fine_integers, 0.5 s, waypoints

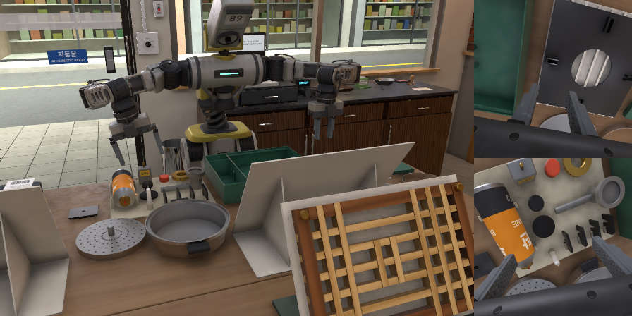R 426 -378 149, 0 23 -97, 11 97 23, 110. L 423 247 145, 0 0 -100, 1 100 0, 40. Base. Camera 1559 -443 564, -89 29 -36, 31 95 -1
42594,-37849,14879,-1781,-30994,-3583,11000,42328,24735,14502,190,31405,22,3979,0,0,0

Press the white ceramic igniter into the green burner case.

47262,-37219,14894,-388,-31300,-1093,11000,42325,24742,14488,191,31407,14,3979,-1,-3,-2
